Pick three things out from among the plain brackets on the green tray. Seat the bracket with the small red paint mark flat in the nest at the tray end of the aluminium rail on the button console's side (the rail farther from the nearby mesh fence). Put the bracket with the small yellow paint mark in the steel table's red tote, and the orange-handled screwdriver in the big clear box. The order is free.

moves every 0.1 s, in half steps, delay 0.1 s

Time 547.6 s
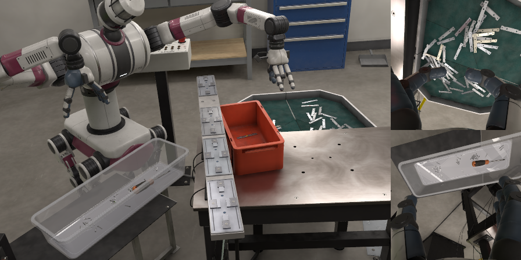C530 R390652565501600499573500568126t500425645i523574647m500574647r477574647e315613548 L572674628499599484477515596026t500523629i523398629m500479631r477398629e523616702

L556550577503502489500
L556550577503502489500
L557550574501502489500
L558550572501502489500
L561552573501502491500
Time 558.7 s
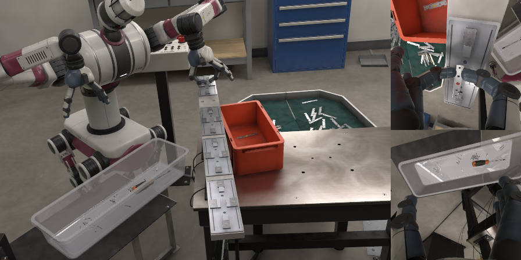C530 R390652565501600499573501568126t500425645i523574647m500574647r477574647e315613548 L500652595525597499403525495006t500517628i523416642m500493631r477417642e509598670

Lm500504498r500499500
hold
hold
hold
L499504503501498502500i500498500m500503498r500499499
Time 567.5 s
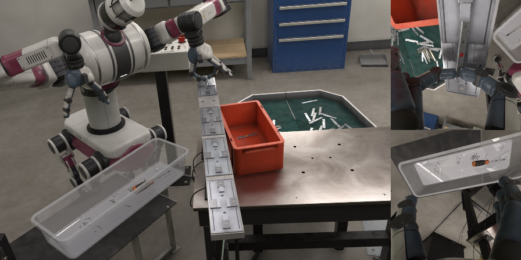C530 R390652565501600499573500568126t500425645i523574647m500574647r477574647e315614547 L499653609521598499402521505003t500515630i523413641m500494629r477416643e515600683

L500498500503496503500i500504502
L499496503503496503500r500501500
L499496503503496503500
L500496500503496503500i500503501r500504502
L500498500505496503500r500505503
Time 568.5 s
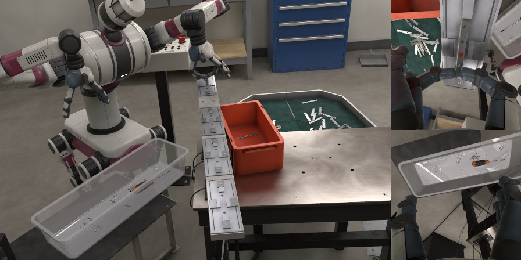C530 R390652565501600499573500568126t500425645i523574647m500574647r477574647e315614547 L499652609515599507401515499004t500515630i523421645m500493630r477419644e514600680

hold
hold
L500500500501498504500
L500502500500498506500
L502502499500498508500
L502502499500500508500
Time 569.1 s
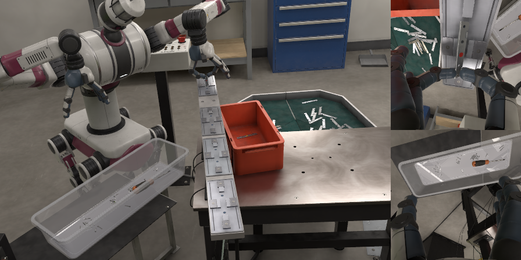C530 R390652565501600499573500568126t500425645i523574647m500574647r477574647e315614547 L499652609512599507401512498004t500515630i523421645m500493630r477419644e514600681

L500502500500500508500i500501501m500503499r500500499
L498504501500498506500
L500504500500498506500
L500502500500498508500r500502501
L500502500500498508500
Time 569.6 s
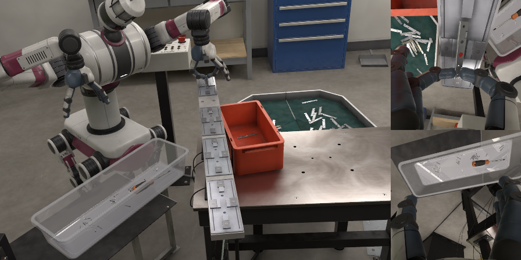C530 R390652565501600499573500568126t500425645i523574647m500574647r477574647e315614547 L499653609505600507400505497004t500515630i523422645m500493630r477420644e515602681

L500502500500500508500
L500502500500500508500
L503502501500498508500
L502502499500498508500
L500502500502500506500
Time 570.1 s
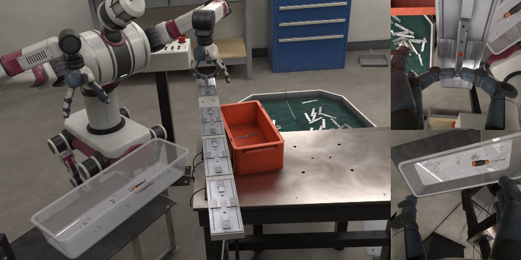C530 R390652565501600499573500568126t500425645i523574647m500574647r477574647e315614547 L499653609497600508400498495004t500514630i523422646m500492630r477422645e516604681

L500504500502500506500
L500506500500500506500
hold
L500504500499498504500
L498504501e504510499
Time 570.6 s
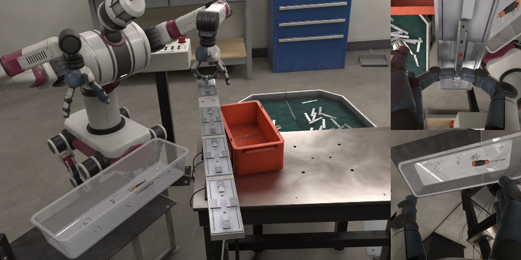C530 R390652565501600499573500568126t500425645i523574647m500574647r477574647e315614547 L498654609492599508400493495004t500514630i523422646m500492630r477422645e517605682

L497504499
L497504499
L497504497
L499502496
L501500496498502501500
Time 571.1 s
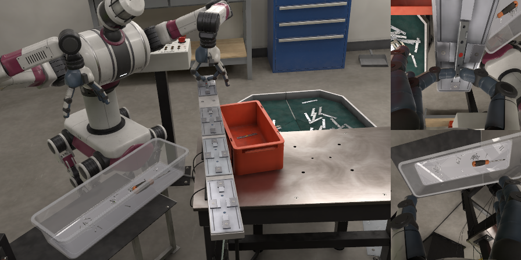C530 R390652565501600499573500568126t500425645i523574647m500574647r477574647e315613548 L498655609491599508401492495004t500514630i523422646m500492630r477422645e517606681

hold
L501502497496500499500
L499504498494498500500
L499506498489500499500
L501506502
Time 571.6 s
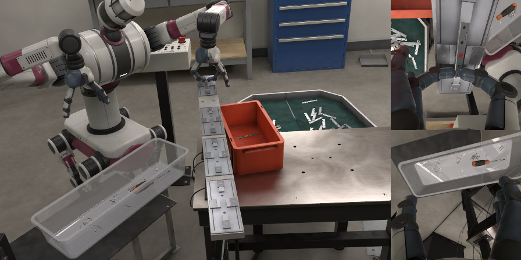C530 R390652565501600499573500568126t500425645i523574647m500574647r477574647e315613548 L498656608491600504400491495004t500514629i523422646m500492630r477422645e518607683

hold
L501500502t500494496m500505499
hold
hold
hold
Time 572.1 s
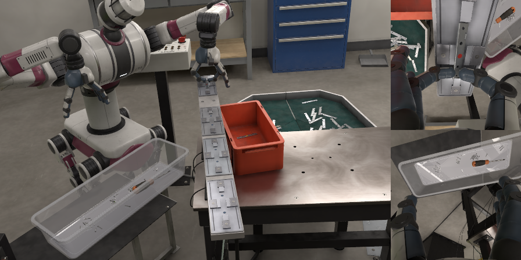C530 R390652565501600499573500568126t500425645i523574647m500574647r477574647e315613548 L498656609492600502400492496004t500514629i523422646m500492631r477422645e518607684

L500502500500498500500
L498502501
hold
L498502501
hold
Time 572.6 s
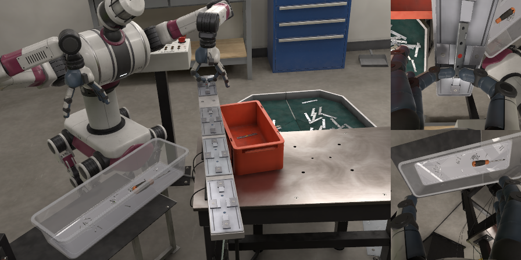C530 R390652565501600499573500568126t500425645i523574647m500574647r477574647e315613548 L498656609492600502400492495004t500514629i523422646m500491631r477422645e518607684

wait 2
Lt500495497m500505498
Lt500498499m500502500
Lt500501500m500499500
Lt500502500m500498500
Lt500504500m500497500
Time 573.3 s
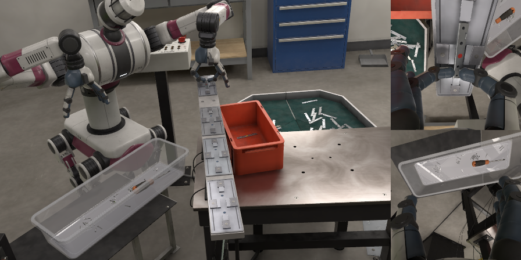C530 R390652565501600499573500568126t500425645i523574647m500574647r477574647e315613548 L498656609491600502400492495006t500514629i523422646m500490631r477422645e518607684

Lt500505500m500496500
Lt500506500i500488493m500492500r500488494
Lt500502500i500483490m500492500r500486492
Li500483489m500493500r500483489
Li500487491r500488491
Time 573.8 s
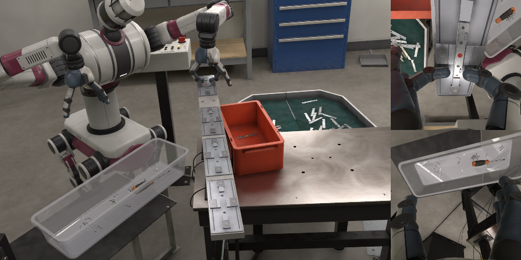C530 R390652565501600499573500568126t500425645i523574647m500574647r477574647e315613548 L498656609492600502400492495019t500519629i523408637m500482630r477409638e518607684

Lt500499500i500491493r500490492
Li500494495r500493495
Li500496497
Lm500500501
hold
L500496500m500501501
